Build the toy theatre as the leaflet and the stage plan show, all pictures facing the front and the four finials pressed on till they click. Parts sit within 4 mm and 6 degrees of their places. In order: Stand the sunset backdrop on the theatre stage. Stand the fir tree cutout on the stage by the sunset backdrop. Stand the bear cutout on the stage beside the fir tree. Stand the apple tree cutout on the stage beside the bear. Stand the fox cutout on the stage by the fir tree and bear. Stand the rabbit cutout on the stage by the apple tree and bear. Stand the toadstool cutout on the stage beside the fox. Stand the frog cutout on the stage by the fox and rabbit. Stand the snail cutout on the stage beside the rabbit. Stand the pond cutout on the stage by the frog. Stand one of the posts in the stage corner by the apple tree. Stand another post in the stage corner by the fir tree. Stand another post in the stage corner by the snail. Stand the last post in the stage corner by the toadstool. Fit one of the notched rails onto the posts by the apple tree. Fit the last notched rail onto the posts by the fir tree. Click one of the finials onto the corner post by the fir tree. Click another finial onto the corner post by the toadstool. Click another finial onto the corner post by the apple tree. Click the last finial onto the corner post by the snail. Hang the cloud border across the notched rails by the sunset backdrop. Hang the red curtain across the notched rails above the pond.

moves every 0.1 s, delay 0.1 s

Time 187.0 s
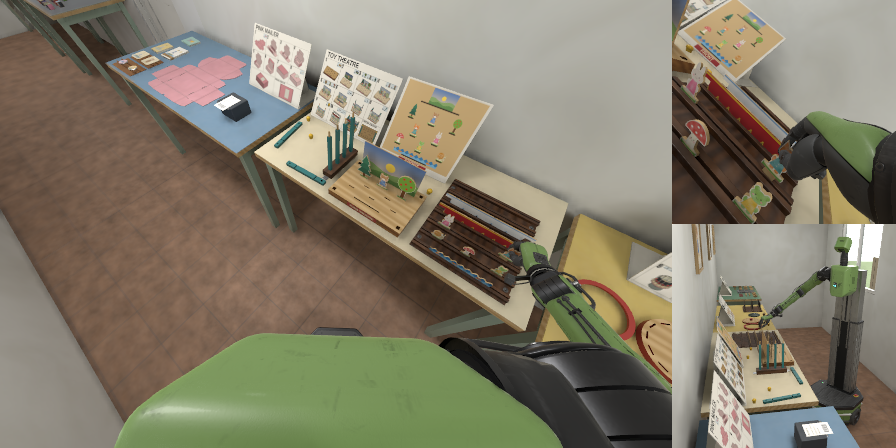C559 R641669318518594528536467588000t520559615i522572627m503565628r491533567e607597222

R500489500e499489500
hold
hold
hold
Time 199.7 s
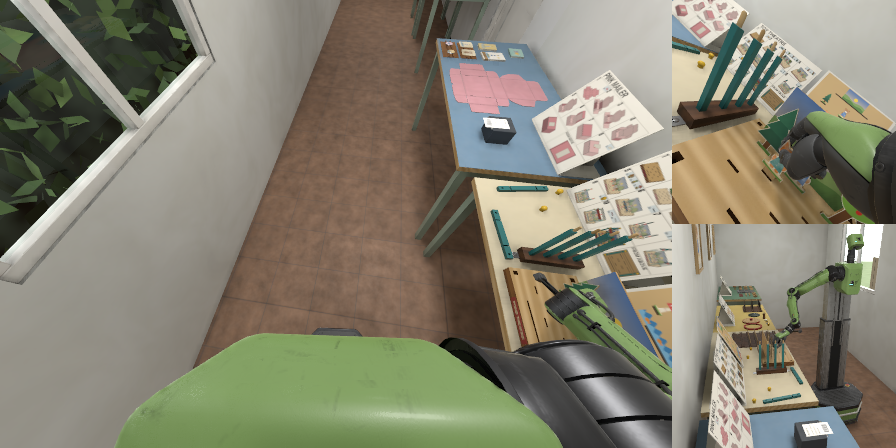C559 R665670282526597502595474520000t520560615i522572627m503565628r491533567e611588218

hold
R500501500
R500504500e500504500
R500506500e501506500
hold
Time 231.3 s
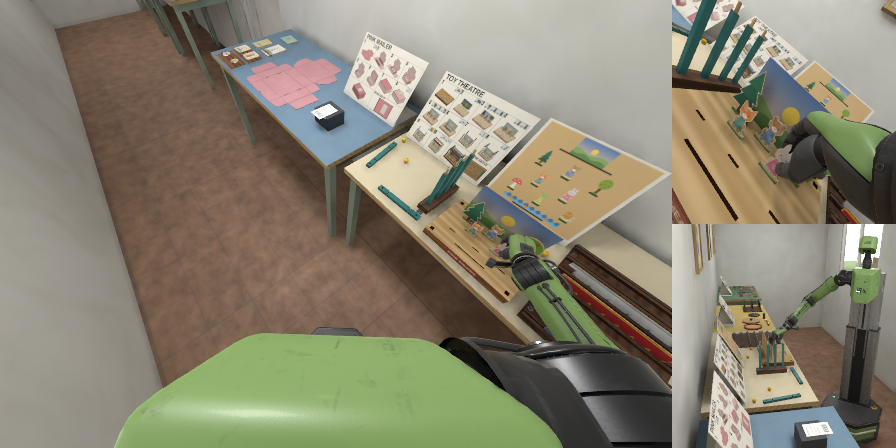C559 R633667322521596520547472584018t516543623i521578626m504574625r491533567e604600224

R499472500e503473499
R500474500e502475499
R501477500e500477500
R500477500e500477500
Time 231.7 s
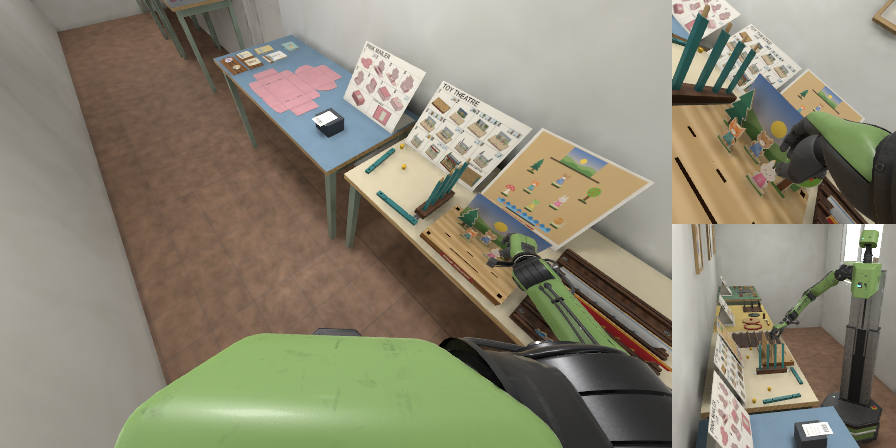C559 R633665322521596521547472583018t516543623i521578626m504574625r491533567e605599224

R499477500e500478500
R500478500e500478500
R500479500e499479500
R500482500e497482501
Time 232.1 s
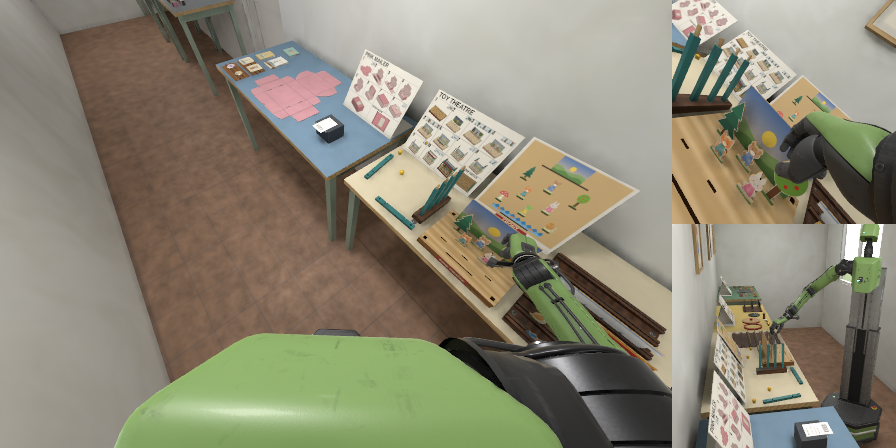C559 R633665322521596520547472583018t516543623i521578626m504574625r491533567e605599224

R500488500e496488501
hold
hold
hold
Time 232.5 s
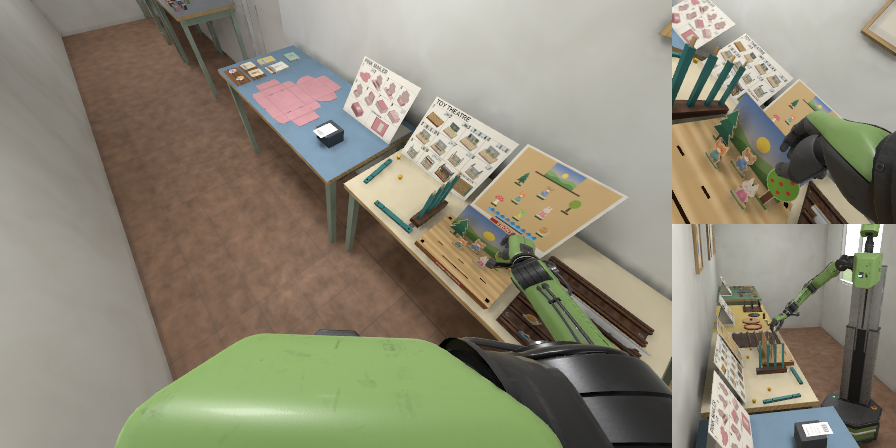C559 R633667322521596520547472584018t516543623i521578626m504574625r491533567e604601224

hold
hold
B500500498
B500500487
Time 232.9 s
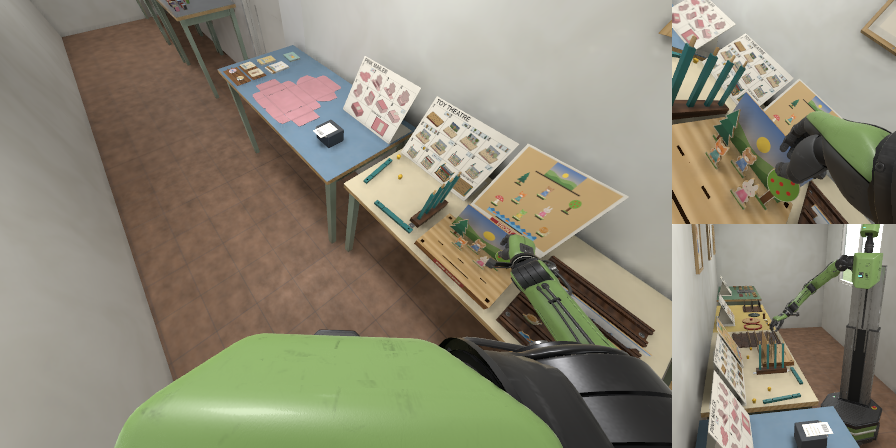C559 R633667322521596520547472584018t516543623i521578626m504574625r491533567e604601224

B500500469
B500500451
R501500498 B500500439
B500500433
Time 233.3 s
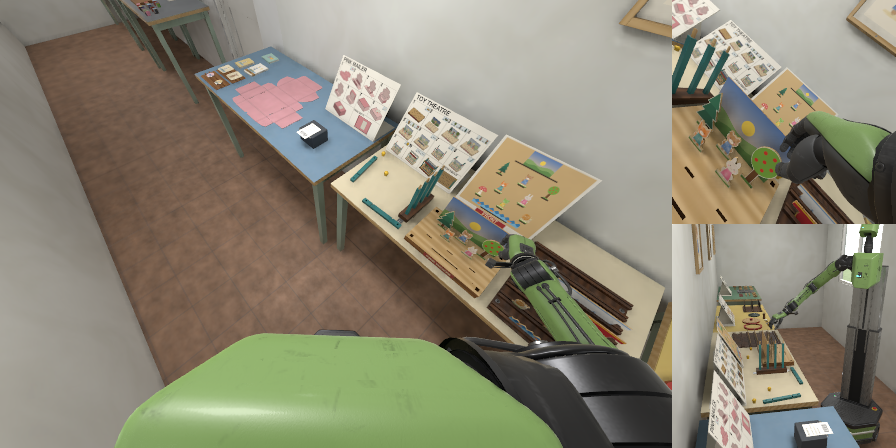C559 R633667322521596520547472584018t516543623i521578626m504574625r491533567e604601226

R501499498 B500500433
R500499500 B500500439
B500500451
B500500467
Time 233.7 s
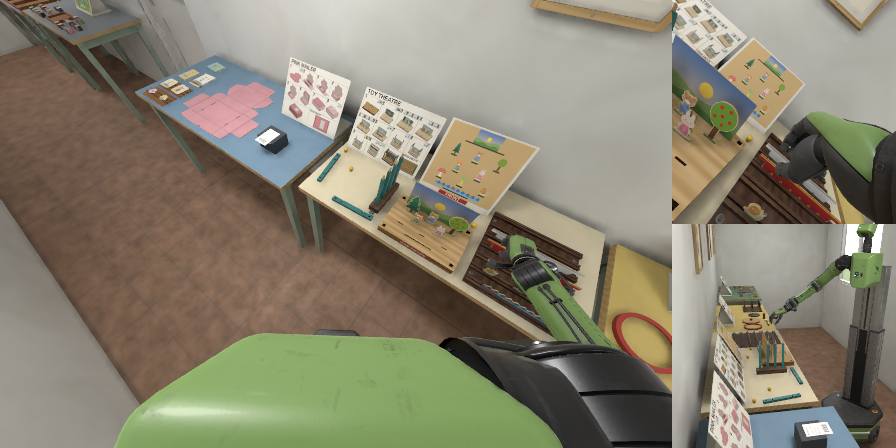C559 R633667322520596520547472584018t516543623i521578626m504574625r491533567e604600226

R499500502
R498500502
hold
hold
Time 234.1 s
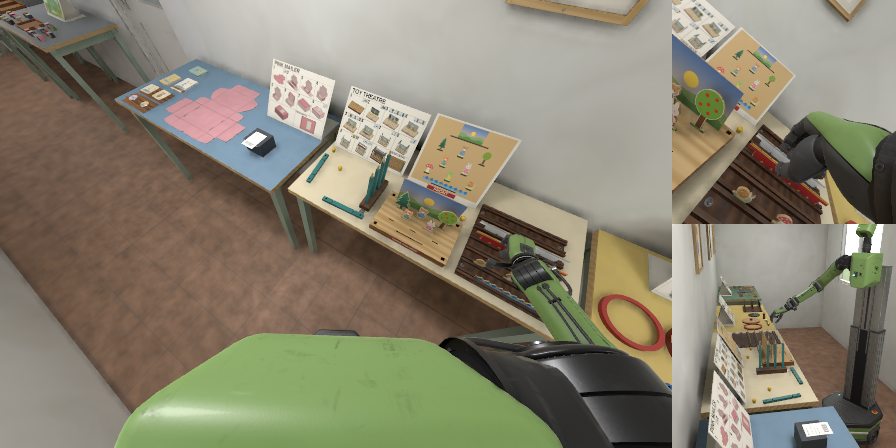C559 R633667322521596520547472584018t516543623i521578626m504574625r491533567e604601224

hold
hold
R509500497501498500500
R519501493502496499500
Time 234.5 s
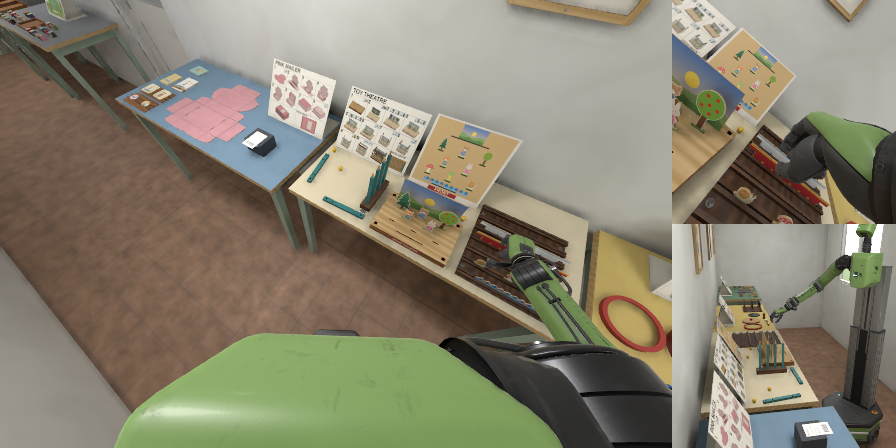C559 R633667322520596521547472584018t516543623i521578626m504574625r491533567e604601224

R530500488502494499500
R535499485503492499500
R538496483503492499500
R536494482502492500500
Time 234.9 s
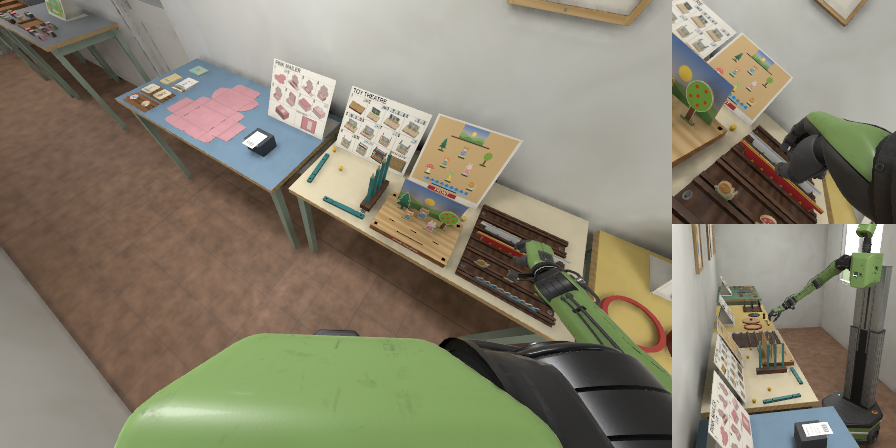C559 R646667317520595526538468587018t516543623i521578626m504574625r491533567e608594223

R531493483502493500500
R525493484501494500500
R518494489501496500500
R511496492501498500500
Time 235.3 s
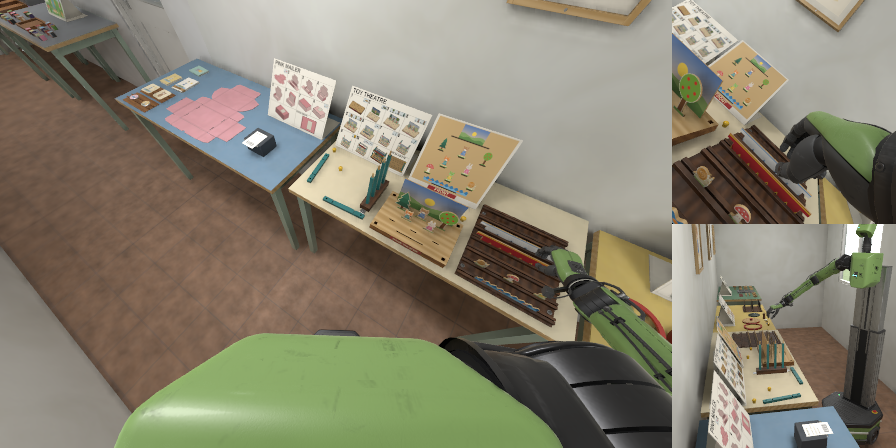C559 R658664310517594530530466589018t516543623i521578626m504574625r491533567e613587223

R506498495500499500500
R504498497500499500500
hold
R501499499
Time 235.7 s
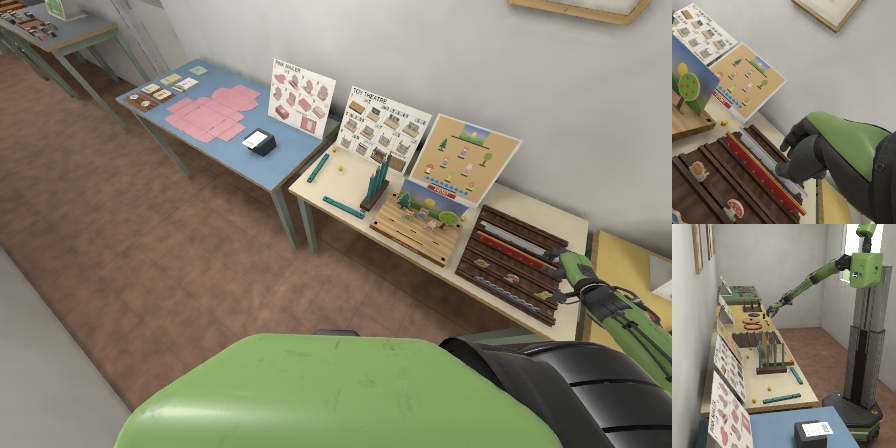C559 R661663308516594531528466590018t516543623i521578626m504574625r491533567e614585223

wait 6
R500500500
hold
hold
R500501500
R500507500e500507500
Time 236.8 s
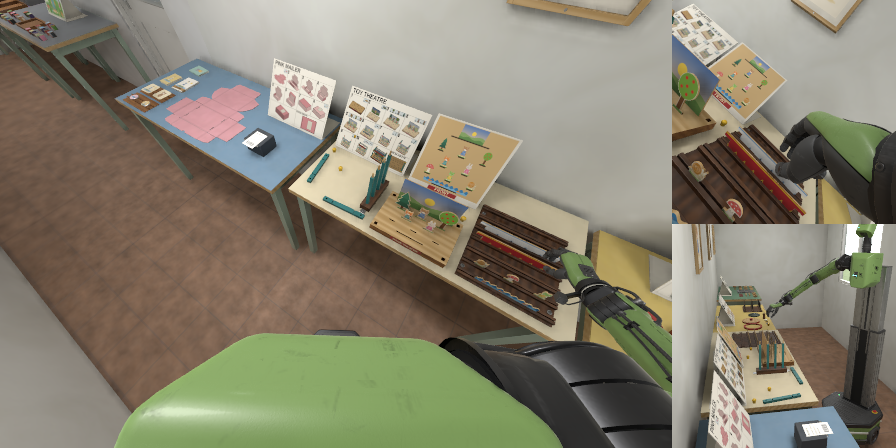C559 R661663308516594531528466590018t516543623i521578626m504574625r491533567e614585223

R500514500e500514500
R500522500e499522500
R500527501e497528500
R500529501e497530500
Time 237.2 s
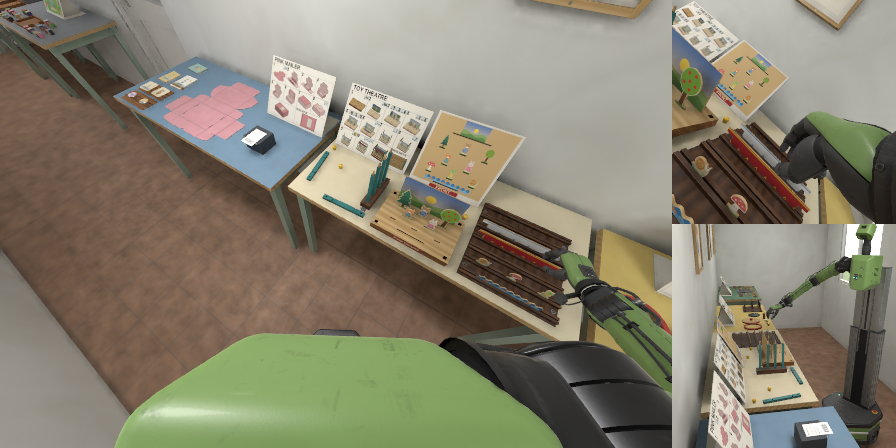C559 R661664308516594531528466590018t516543623i521578626m504574625r491533567e614585223

R501525501e498526500
R500524500e500524500
R500523500e500523500
R500524500e500524500
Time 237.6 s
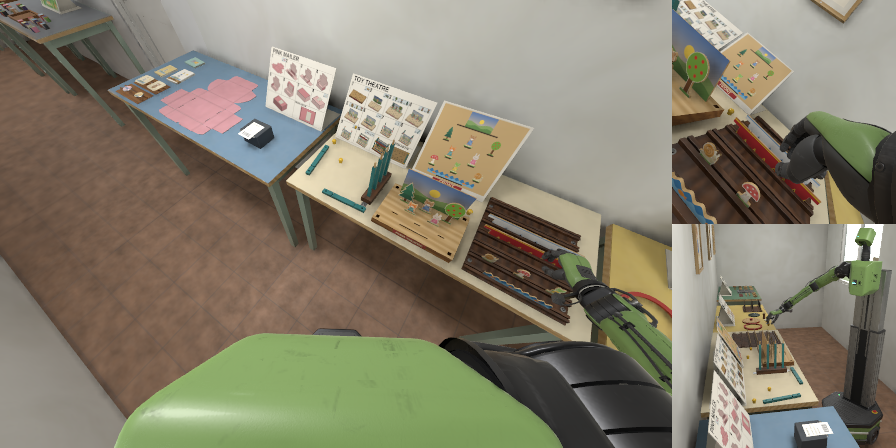C559 R661665308516594531529465589018t516543623i521578626m504574625r491533567e613587223

R500524501e500524500
R500522501e500522500
R500517501e503517500
R501510500e503510500
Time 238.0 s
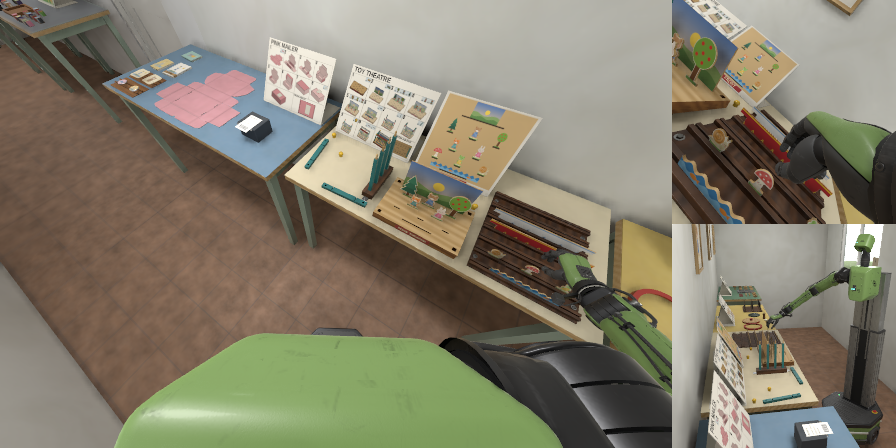C559 R661664308516594531529465589018t516543623i521578626m504574625r491533567e613586223

R500504500
hold
hold
hold
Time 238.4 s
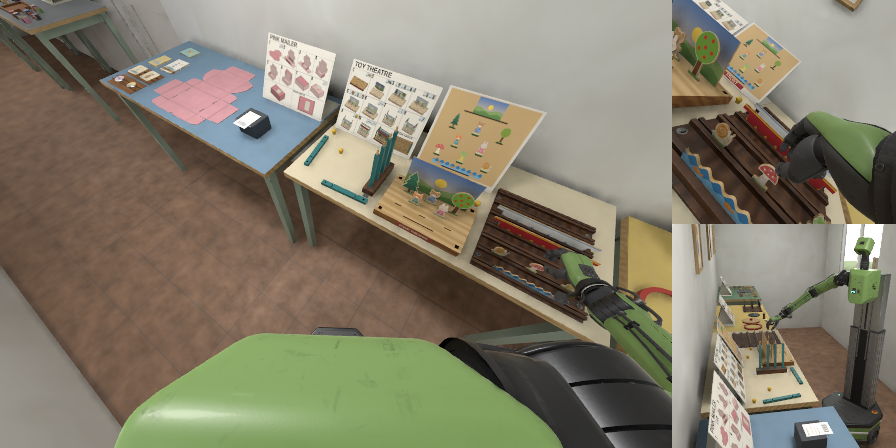C559 R661663308516594531528466590018t516543623i521578626m504574625r491533567e614585223

R500500500
R500502500
R500508500e500508500
R500516500e500517500
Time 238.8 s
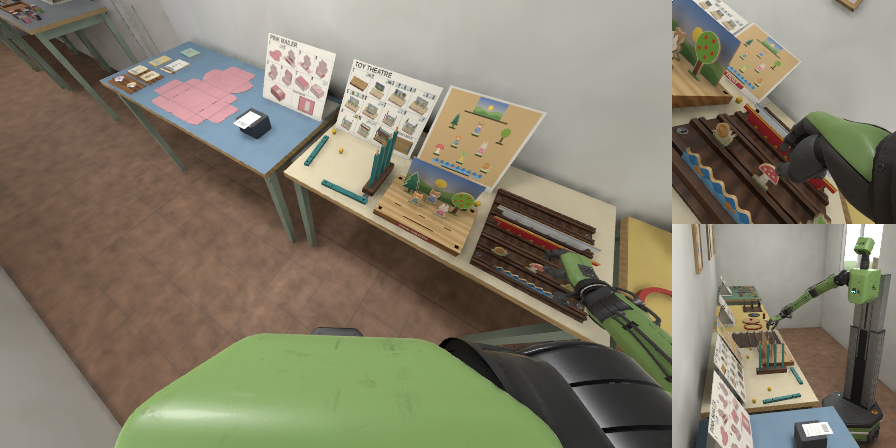C559 R661664308516594531528466590018t516543623i521578626m504574625r491533567e614585223

R500523500e500523500
R501523501e500524500
R500519501e501519500
R500511500e501511500
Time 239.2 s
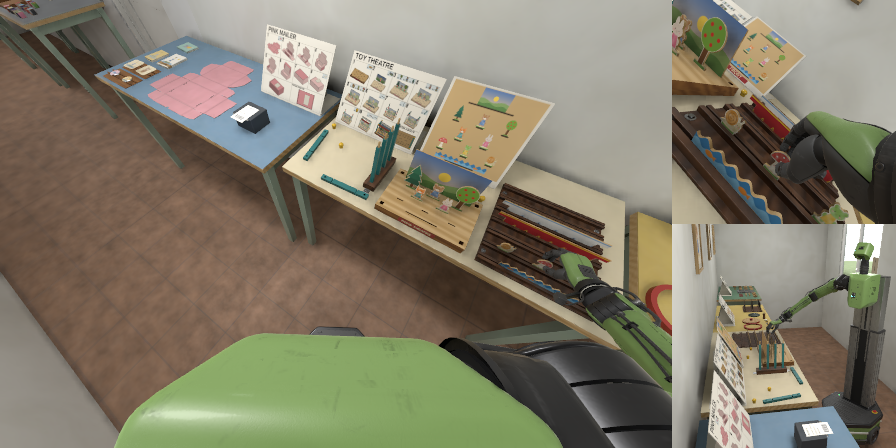C559 R661663308516594531528466590018t516543623i521578626m504574625r491533567e614584223

hold
hold
hold
hold
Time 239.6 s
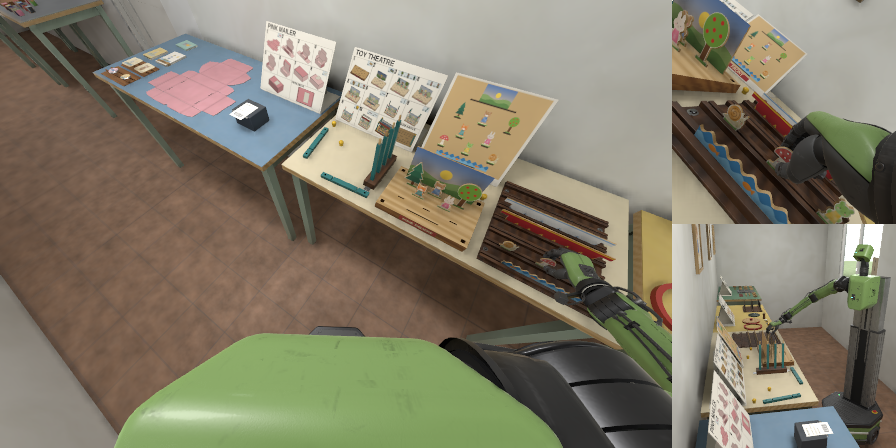C559 R661663308516594531528466590018t516543623i521578626m504574625r491533567e614585223

Rt501505498m500499500
Rt504519490i501492500m500494501
hold
Ri501492501m500494502
Rt501506496i500492500m500492500
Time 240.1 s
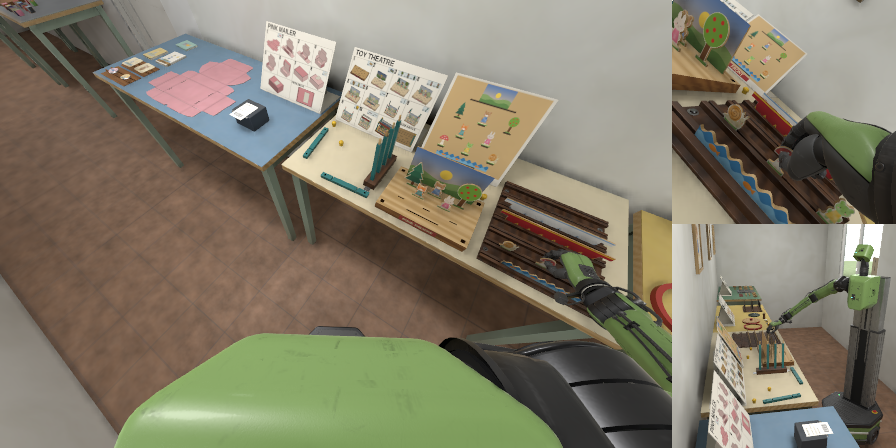C559 R661663308516594531528466590000t519558616i522573626m504569626r491533567e614585223

Rt502507496m500492500
Rt502509494i499489498m500490498
Rt502512492m500489497
Rt502515490
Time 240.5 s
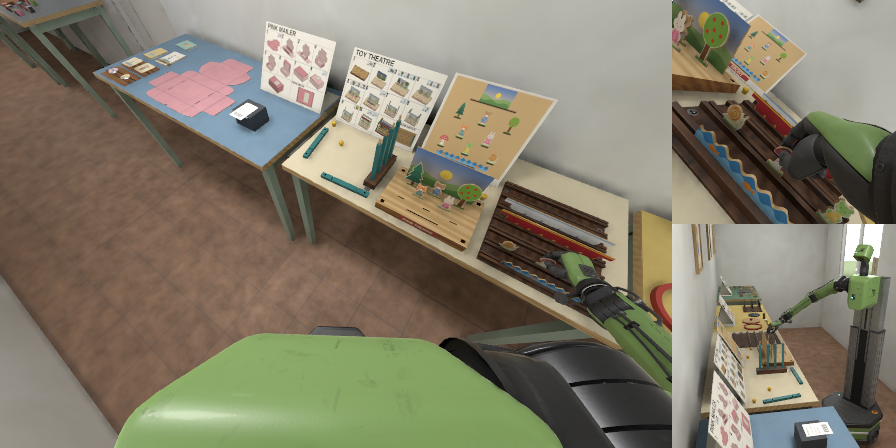C559 R661663308516594531528466590000t520558616i521571627m503565628r491533567e614585223

Rt502516489
Rt502517490
hold
hold
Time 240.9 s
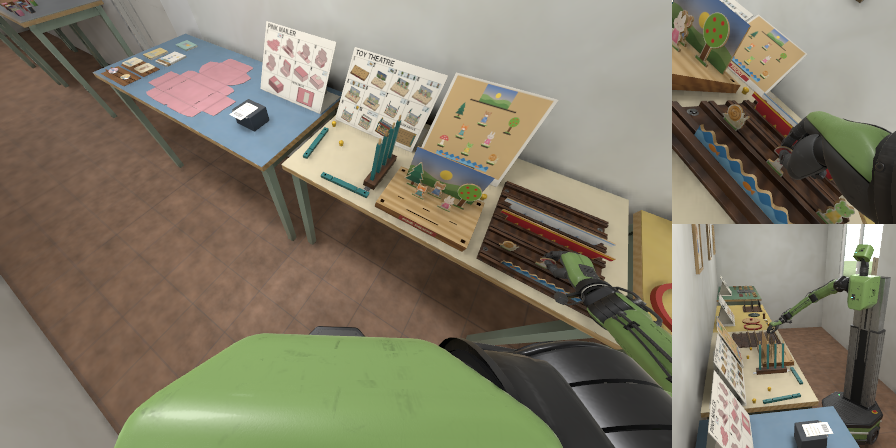C559 R661663308516594531528466590000t519560616i521572627m503565628r491533567e614585223

R500499500
R500495501e500495500
R499487501e500487500
R499479500e500480500
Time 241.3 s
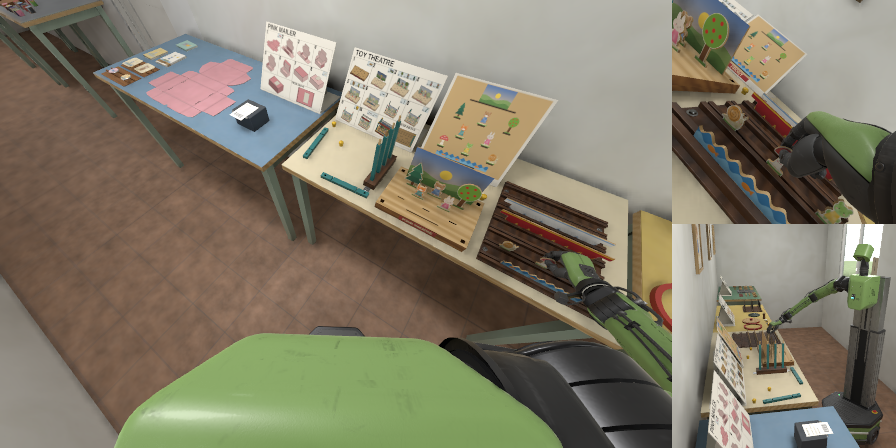C559 R661663308516594531528466590000t520560616i521572627m503566629r491533567e614585223

R499478499t500501497e499479500
R499484499t499499498e499485500
R500493500t499499497
Rt499503496
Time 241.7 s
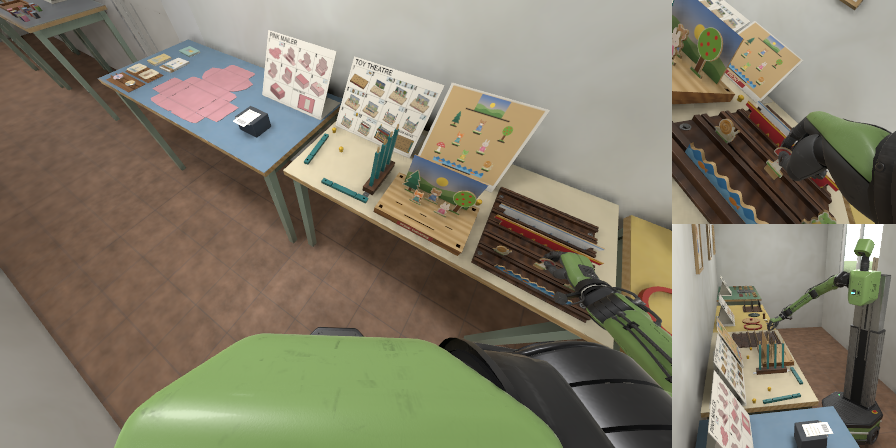C559 R661663308516594531528466590000t520556616i521569627m503562628r491533567e614586223

Rt499508495
R500499501i500494499m501495498
hold
R499499501
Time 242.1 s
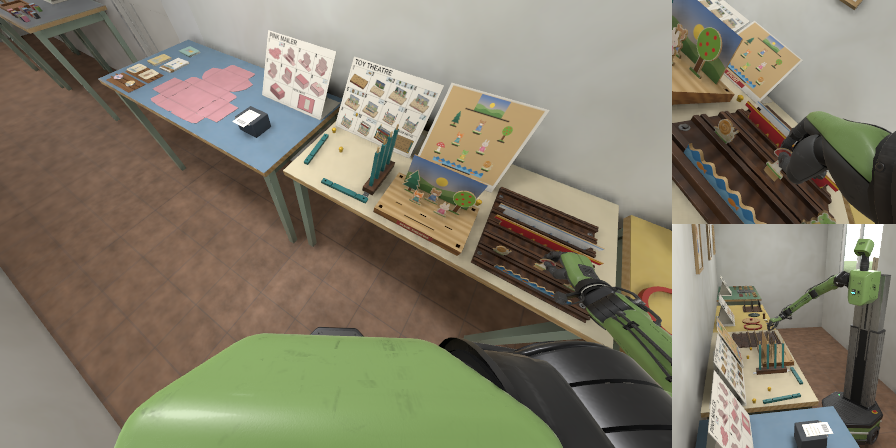C559 R661663308516594531528466590000t519555616i521568627m503562628r491533567e614585223

R495498507500502500500
R489495514499504500500
R482491521499506499500
R478488525499507498500
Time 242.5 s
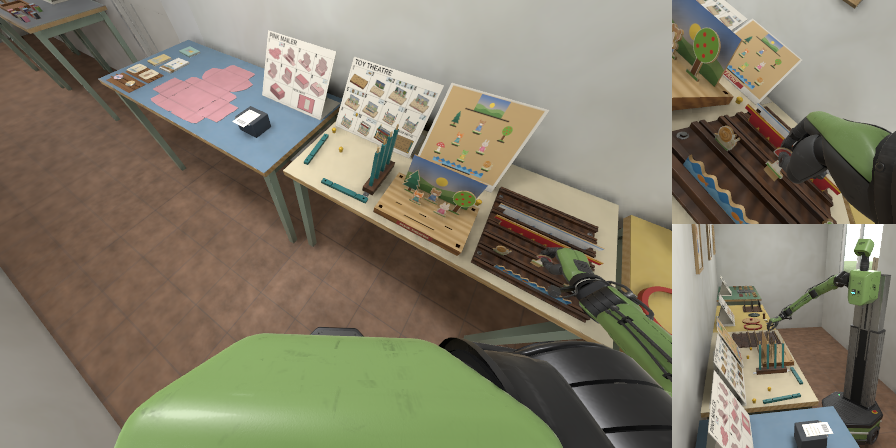C559 R658662312517594529532466589000t519556616i521569627m503562628r491533567e614585223

R475485525499508498500
R473483522499508499500
R473480520500508499500
R472478518500509499500
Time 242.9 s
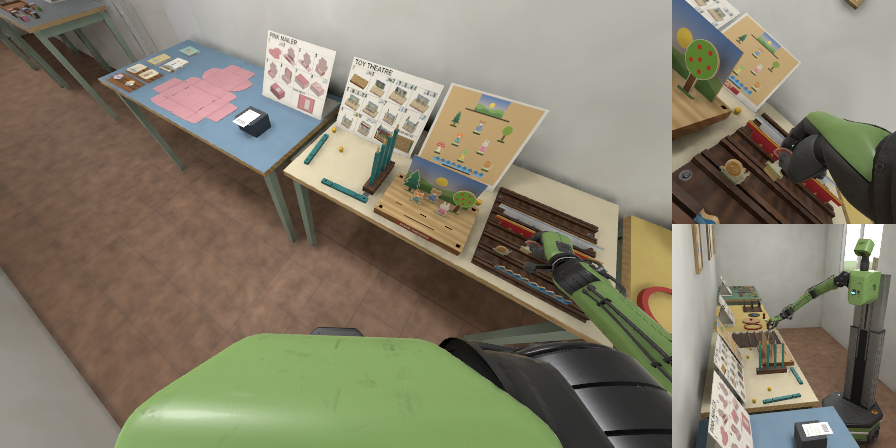C559 R648656321523594526541467585000t519556616i521569627m503562628r491533567e614585224

R471476515500509499500
R470474512501509500500
R469472509501509500500
R469472506502509500500
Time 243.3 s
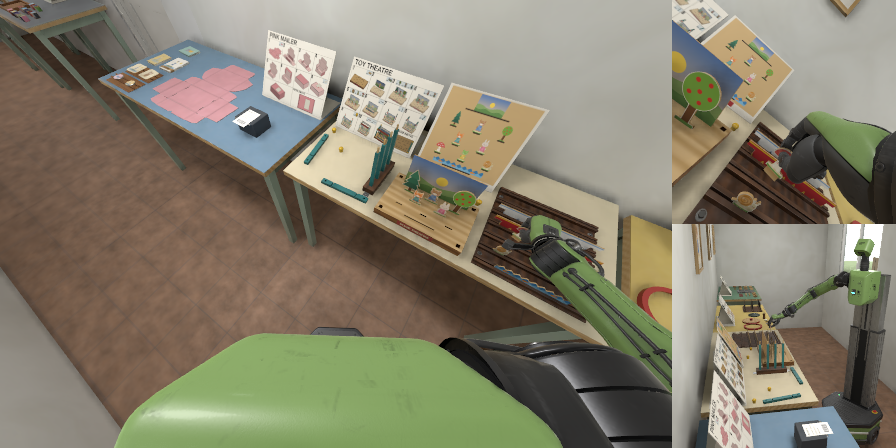C559 R636645327527593524551465578000t519556616i521569627m503562628r491533567e614586226

R472473504502508501500
R476476501502507501500
R482482500501505501500
R488489499501503500500
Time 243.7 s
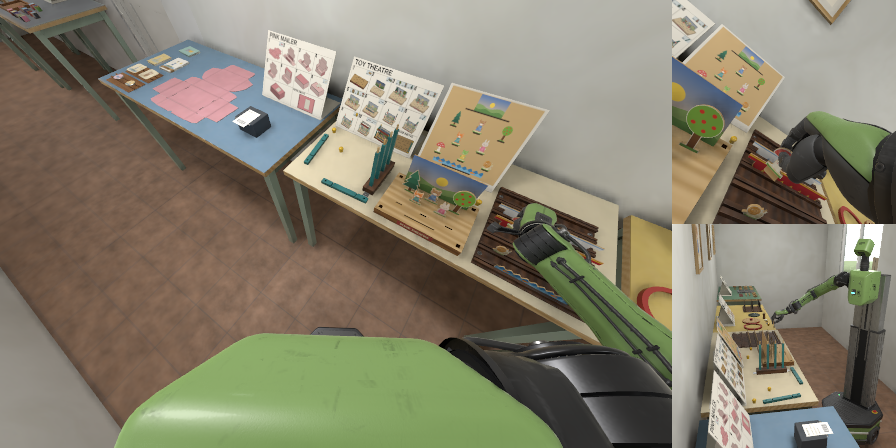C559 R625635329528593523560464571000t519556616i521569627m503562628r491533567e613588228

R493493500501502500500
R496495500
R497498500500501500500
R498499500
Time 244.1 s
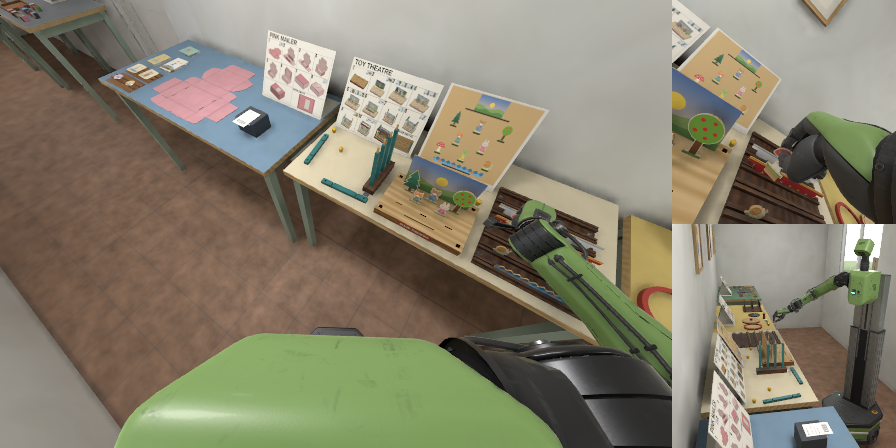C559 R622632329529593523562463569000t519556616i521569627m503562628r491533567e613589229

hold
hold
hold
B500500503
B500500514
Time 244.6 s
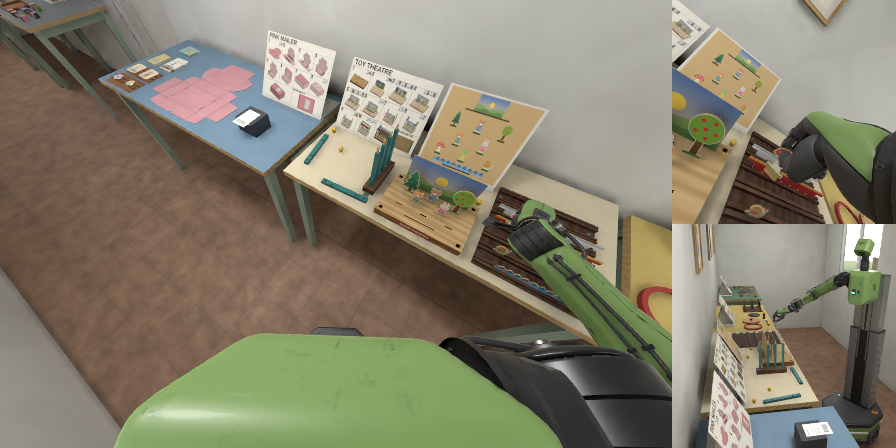C559 R622632329529593523562464569000t519556616i521569627m503562628r491533567e612589229

B500500530
R499500501 B500500545
R498500502 B500500557
R498500502 B500500567
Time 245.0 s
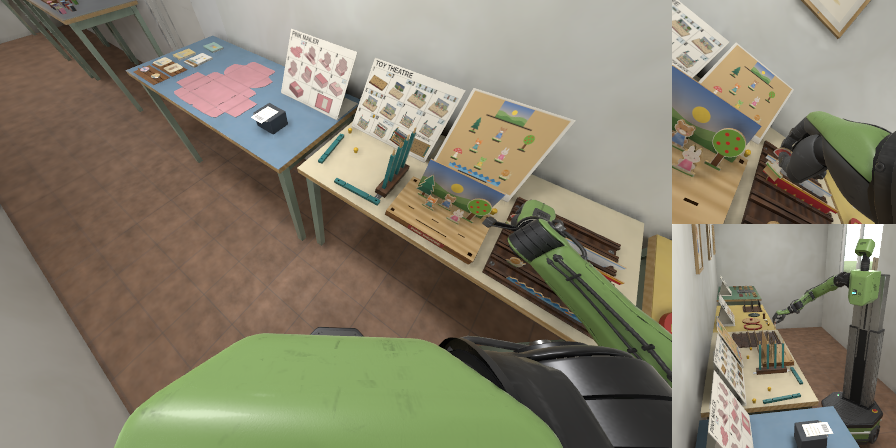C559 R622632329529593523562464569000t519556616i521569627m503562628r491533567e612589227

B500500574
B500500575
B500500573
B500500568
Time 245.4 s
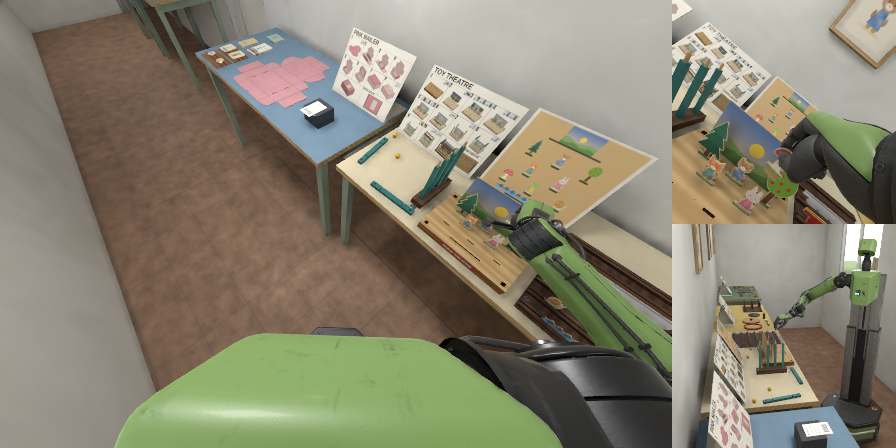C559 R622632329529593523562464569000t519556616i521569627m503562628r491533567e612590226

B500500559
B500500548
B500500534
R500500499 B500500518
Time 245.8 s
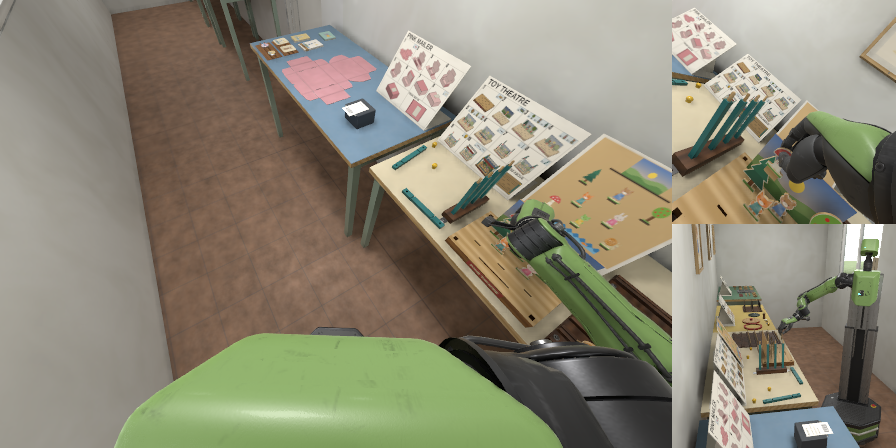C559 R622632329529593523562464569000t519556616i521569627m503562628r491533567e612590228

R501500498
hold
hold
hold
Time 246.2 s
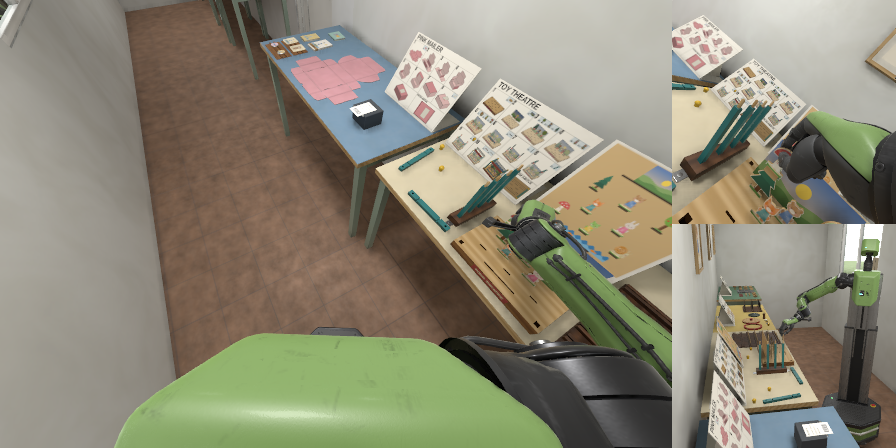C559 R622632329529593523562464569000t519556616i521569627m503562628r491533567e612589229

hold
R500500499
hold
R501500498
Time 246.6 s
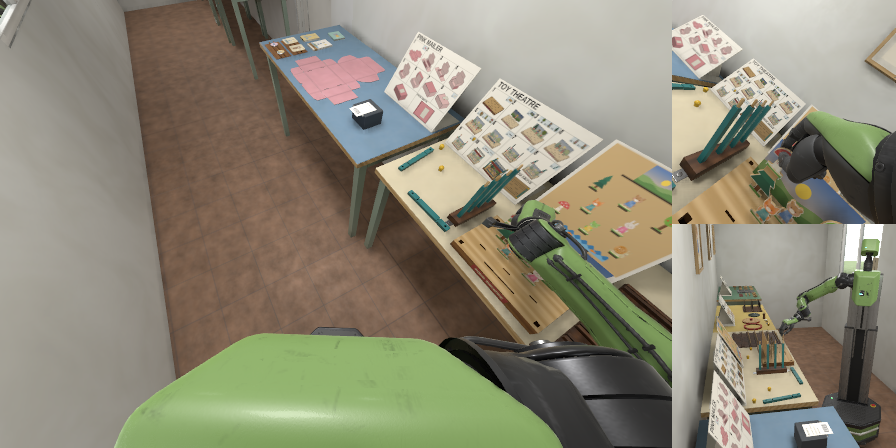C559 R622632328529593523562464569000t519556616i521569627m503562628r491533567e613589229

hold
hold
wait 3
R500500500
R500503500e500503500
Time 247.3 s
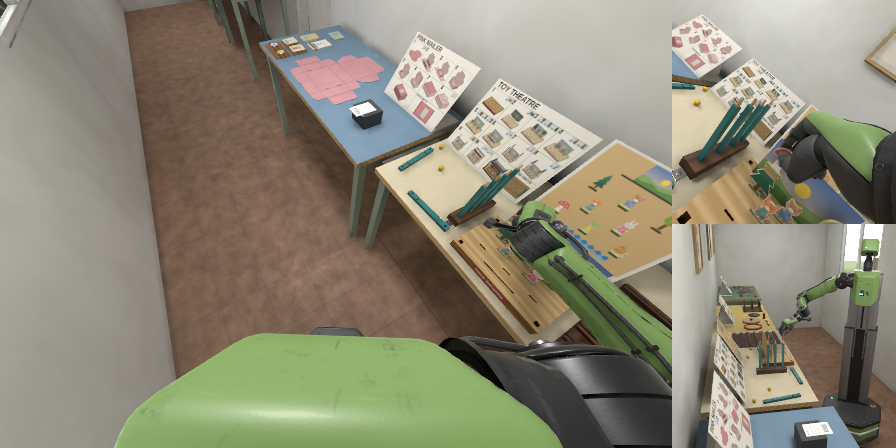C559 R622632328529593523562464569000t519556616i521569627m503562628r491533567e613588229

R500510500e500510500
R500517500e500518500
R500524500e499524500
R500528500e497528499
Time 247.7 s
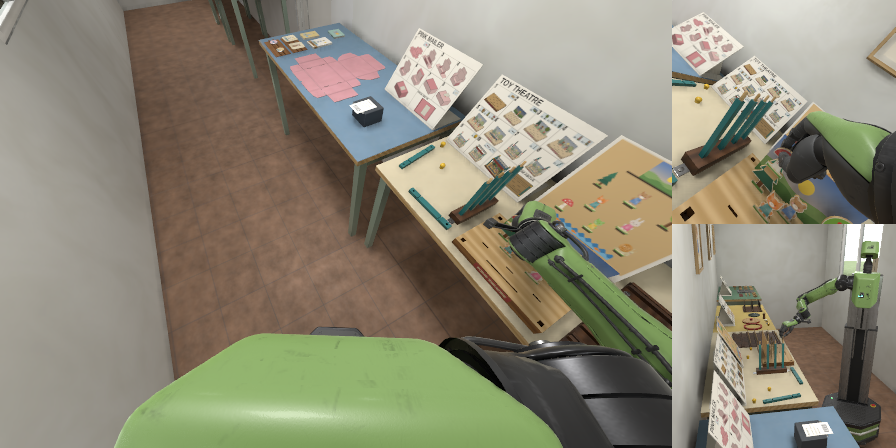C559 R623632328529593523562464569000t519556616i521569627m503562628r491533567e613587229

R499528500e498527499
R499525500e499525500
R499524500e499524500
R500524500e499524500
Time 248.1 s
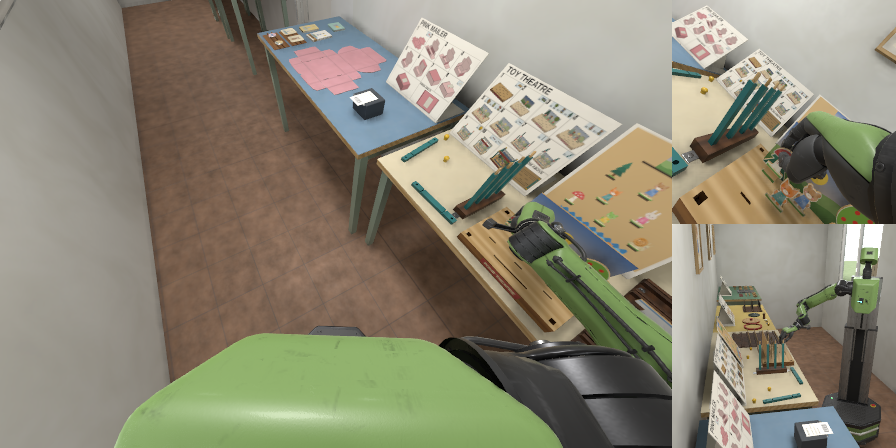C559 R622633328528593523562464569000t519556616i521569627m503562628r491533567e612588229

R500524500e500523500
R500523500e500523500
R499523499e500523500
R499522500e500523500
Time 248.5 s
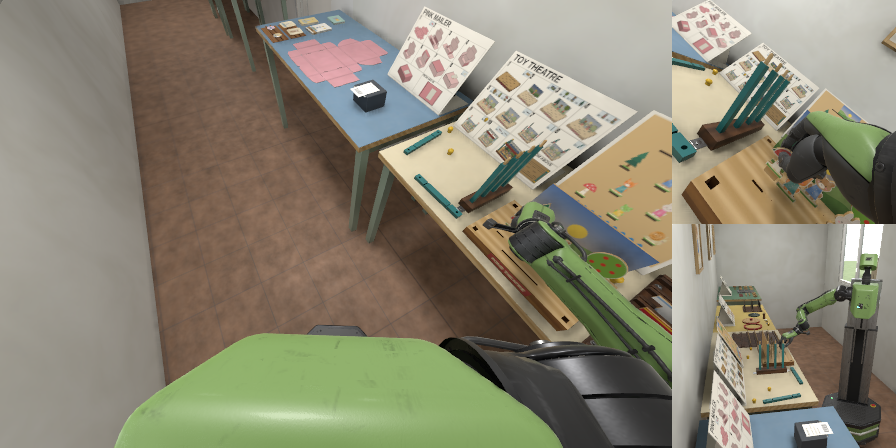C559 R623633328528593523562464569000t519556616i521569627m503562628r491533567e612588229

R499518500e502520501
R499511500e502512501
hold
hold
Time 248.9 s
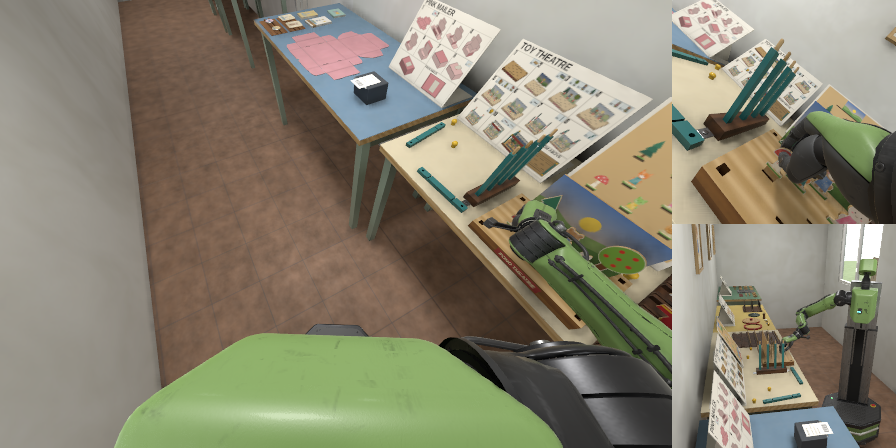C559 R622631328529593523562463569000t519556616i521569627m503562628r491533567e613588229

hold
hold
hold
R500502500
R500504500e500505500
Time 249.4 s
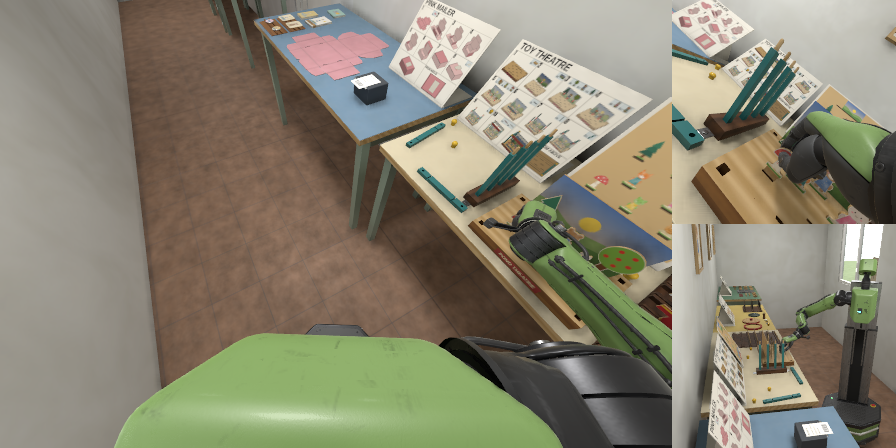C559 R622632328529593523562464569000t519556616i521569627m503562628r491533567e613588229

R500505500
hold
hold
hold
